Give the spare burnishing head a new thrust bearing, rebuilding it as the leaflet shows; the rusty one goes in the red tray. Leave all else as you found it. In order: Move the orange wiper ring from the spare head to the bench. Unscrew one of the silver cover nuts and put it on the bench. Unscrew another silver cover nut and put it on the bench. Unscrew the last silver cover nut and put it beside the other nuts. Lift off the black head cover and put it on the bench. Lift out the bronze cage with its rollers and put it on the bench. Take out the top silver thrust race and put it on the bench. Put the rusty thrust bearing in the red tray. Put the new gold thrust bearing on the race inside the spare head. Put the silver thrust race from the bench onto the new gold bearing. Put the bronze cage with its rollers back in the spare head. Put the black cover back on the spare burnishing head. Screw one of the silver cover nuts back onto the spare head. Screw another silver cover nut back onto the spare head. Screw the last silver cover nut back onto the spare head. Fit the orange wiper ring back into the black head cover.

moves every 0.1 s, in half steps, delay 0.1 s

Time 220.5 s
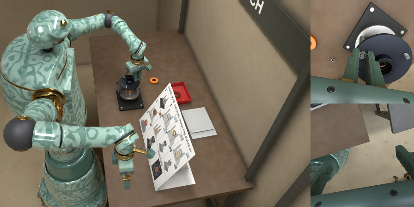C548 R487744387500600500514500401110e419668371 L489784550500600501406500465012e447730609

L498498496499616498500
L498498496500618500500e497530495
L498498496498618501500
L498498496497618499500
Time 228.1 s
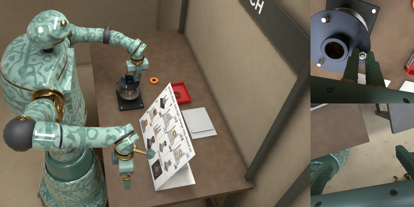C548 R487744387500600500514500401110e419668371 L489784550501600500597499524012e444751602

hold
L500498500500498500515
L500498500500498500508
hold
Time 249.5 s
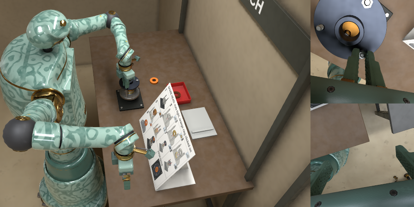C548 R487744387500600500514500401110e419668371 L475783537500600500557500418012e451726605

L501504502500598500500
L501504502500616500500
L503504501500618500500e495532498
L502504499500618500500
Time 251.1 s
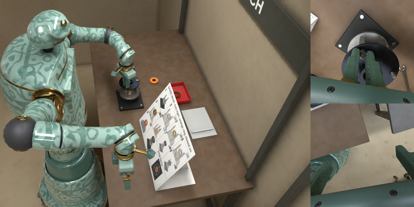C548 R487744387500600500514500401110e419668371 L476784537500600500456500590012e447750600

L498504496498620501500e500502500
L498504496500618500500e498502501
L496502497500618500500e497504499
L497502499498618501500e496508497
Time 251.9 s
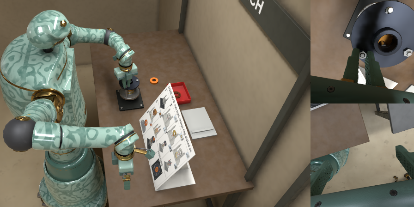C548 R487744387500600500514500401110e419668371 L476784537500600500596500528012e446751599

hold
hold
L498502501500500500500
L498502501500500500514
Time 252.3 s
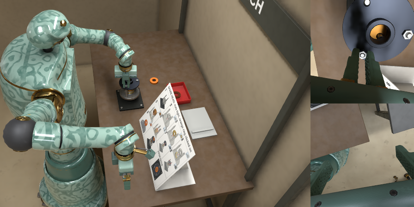C548 R487744387500600500514500401110e419668371 L475784537500600500600500508012e446752599

L498502501500500500508
L500502500500492500500
L500500500500452500500
L500498500500408500500
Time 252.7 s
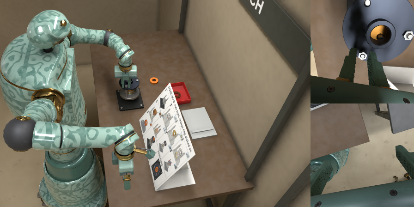C548 R487744387500600500514500401110e419668371 L475784537500600500599500514020e446751599

L500498500500386500500
L498498501500382500500
L498498501500382500500e505472511
L500498500500384500500
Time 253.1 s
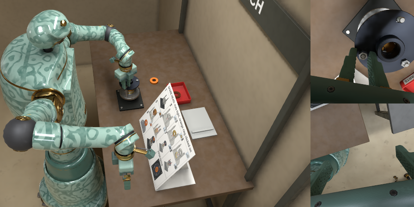C548 R487744387500600500514500401110e419668371 L475784537500600500556500583020e448743602

L500500500500384500500
L500500500500384500500
L498498501500384500500e505474506
L498498501500384500500
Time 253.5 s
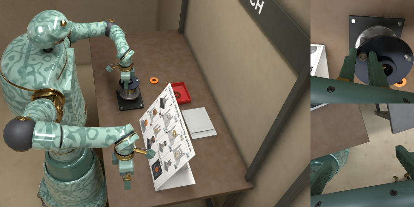C548 R487744387500600500514500401110e419668371 L476784537500600500473500596020e450737604

L498498501500382500500
L500498500500384500500
L500498500500384500500e504478503
L500500500500384500500
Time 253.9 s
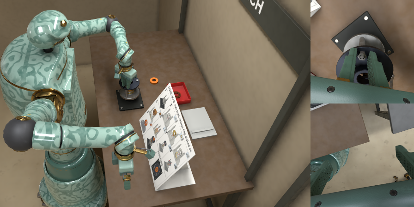C548 R487744387500600500514500401110e419668371 L476784537501600500409501541020e451731605

L498500501500382500500
L498498501501382502500
L500498500498384501500
L499500498500384500500
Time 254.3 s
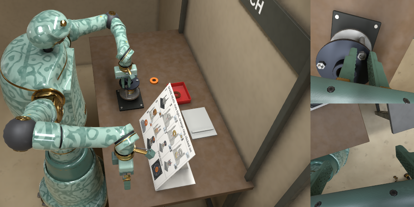C548 R487744387500600500514500401110e419668371 L475784537500600500410500456020e452725605

L498500501500384500500e504480498
L500498500500384500500
L500498500500382500500
L498498501500382500500
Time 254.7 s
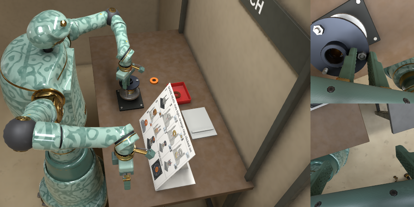C548 R487744387500600500514500401110e419668371 L476784537500600500475500403020e453720605

L498498501500384500500e502480499
L498498501500392500489
L500500500500432500500
L500500500500476500500
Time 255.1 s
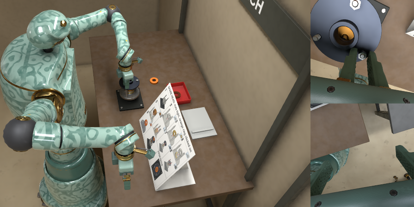C548 R487744387500600500514500401110e419668371 L475784537500600500553500415013e453716604

hold
L500500500500508500496
L500500500500548500500
L500500500500592500500
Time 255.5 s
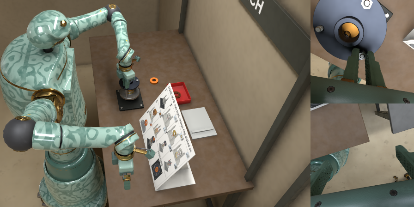C548 R487744387500600500514500401110e419668371 L475784537500600500551500414012e453716604

L500500500498614501500
L500500500498616501500
L500500500500616500500
L500500500500616500500e496530502
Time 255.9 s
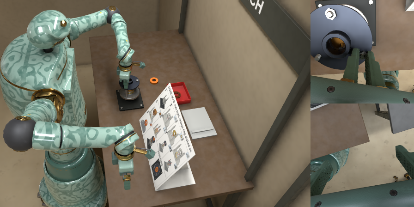C548 R487744387500600500514500401110e419668371 L475784537500600500471500404012e452721605

L500500500500618500500
L499500498499618498500
L499500498497616499500
L499500498498616501500
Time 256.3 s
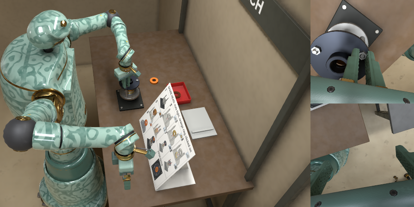C548 R487744387500600500514500401110e419668371 L475784537500600500408500461012e451727605

L499500498500616500500e495530498
L499500498500618500500
L499500498500618500500
L499500498497616499500
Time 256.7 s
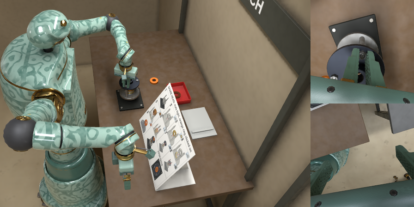C548 R487744387500600500514500401110e419668371 L476784537500600500411500545012e450732604

L499500498497616499500
L499500498500616500500e494534496
L497500499500618500500
L497500499498618501500
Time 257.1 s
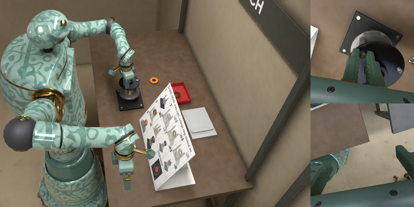C548 R487744387500600500514500401110e419668371 L476784537500600501477499597012e449739603

L497500499498616501500
L497500499498616501500
L497500499497618499500e490536489
L498500501497616499500
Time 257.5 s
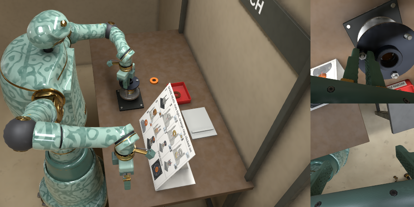C548 R487744387500600500514500401110e419668371 L476784537500600500560500580012e448745602

L498500501500616500500
L500500500500608500500e493532486
L500500500500568500500
L500500500500526500500
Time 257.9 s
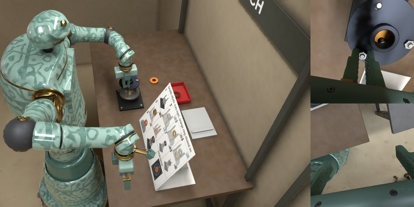C548 R487744387500600500514500401110e419668371 L475784537500600500599500512012e446751600

hold
hold
L500500500500498500514
L500500500500498500508
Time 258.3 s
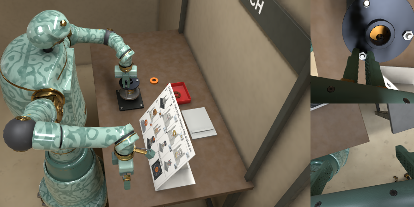C548 R487744387500600500514500401110e419668371 L475784537500600500600500507013e446751599

hold
L498498501
L498498501500492500500
L498498501500452500500
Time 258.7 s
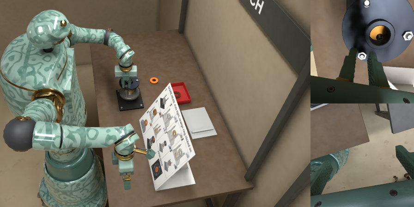C548 R487744387500600500514500401110e419668371 L475784537500600500600500508020e446750600

L500500500500408500500
L500500500500388500500e505474511
L500498500500384500500
L498498501500384500500
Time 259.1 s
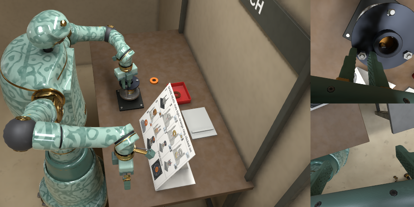C548 R487744387500600500514500401110e419668371 L476784537500600500573500568020e448745602

L498498501500384500500e506472508
L500498500500382500500
L500498500500382500500
L498498501500384500500
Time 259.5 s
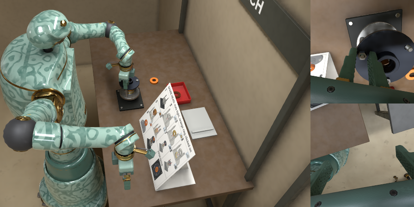C548 R487744387500600500514500401110e419668371 L476784537500600500494500600020e449738604

L497498499500384500500e506474504
L499498498500384500500
L500498500501384502500
L498498501501384502500
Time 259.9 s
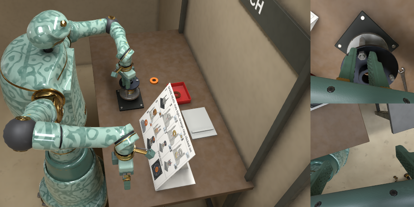C548 R487744387500600500514500401110e419668371 L475784537500600500420500560020e451732605

L498500501500382500500e503478501
L500500500500382500500
L500498500500384500500
L498498501500384500500
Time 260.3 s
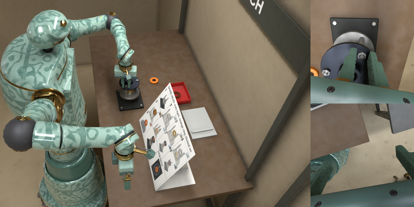C548 R487744387500600500514500401110e419668371 L476784537500600500403500477020e451726605

L498498501501384502500
L500498500501384502500e505480497
L499498498500384500500
L500498500500382500500
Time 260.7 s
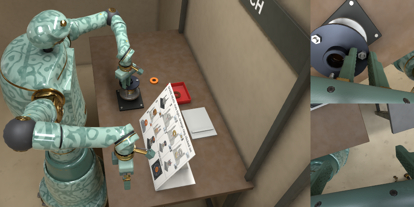C548 R487744387500600500514500401110e419668371 L476784537500600500455500411020e452721605

L498500501500382500500
L498500501500384500500
L499498498500392500489
L499498498500432500500
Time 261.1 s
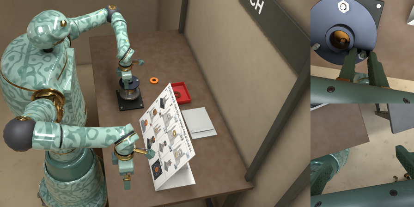C548 R487744387500600500514500401110e419668371 L475784537500600500539500408020e453715604

L500498500500476500500
hold
L500498500500508500497
L500498500500548500497e497518504
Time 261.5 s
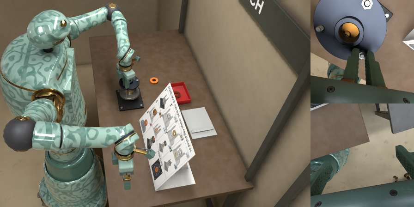C548 R487744387500600500514500401110e419668371 L475784537500600500556500417012e453714604

L500498500500592500497
L500498500500614500505
L500498500500616500500
L499498498498616501500
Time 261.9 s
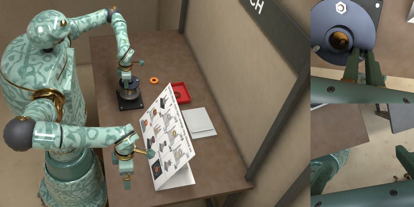C548 R487744387500600500514500401110e419668371 L475784537500600500492500400012e452720605

L499498498498618501500
L499498498500618500500
L499498498499616498500e496530500
L499498498497616499500
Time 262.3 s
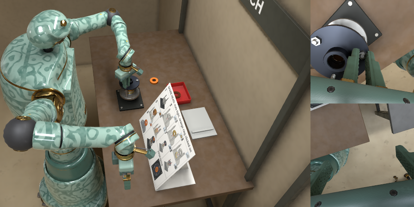C548 R487744387500600500514500401110e419668371 L475784537500600501419500442012e452725605

L499498498498618501500
L499498498500618500500
L499498498500616500500
L499498498498616501500e495530498
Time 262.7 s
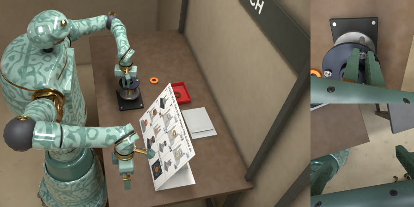C548 R487744387500600500514500401110e419668371 L476784537500600500403500525012e451730605

L499498498498616501500
L499498498499616498500
L499498498499618498500
L499498498498618501500e493532495
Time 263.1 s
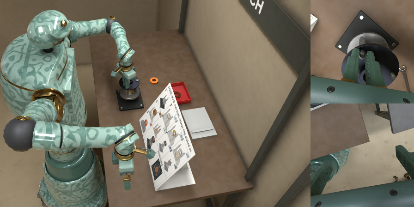C548 R487744387500600500514500401110e419668371 L476784537500600501456500590012e450736604

L499498498498616501500
L499498498497616499500
L499498498499618498500
L499498498499618498500e491534491
